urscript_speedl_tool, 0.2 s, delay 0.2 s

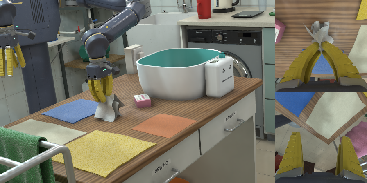R -512 398 1675, 0 100 0, -9 0 -100, 110. L -197 563 1734, 0 100 0, -58 0 -82, 1. Camera 634, -3 30 95, 99 10 0

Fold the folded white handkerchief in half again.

speedl(in_tool([0.000, 0.000, 0.000, 0.00, 0.00, 0.00]), a=5) # right
rq_move(0) # right
speedl(in_tool([0.002, 0.000, -0.001, -0.01, 0.01, 0.00]), a=5) # left
rq_move(253) # left
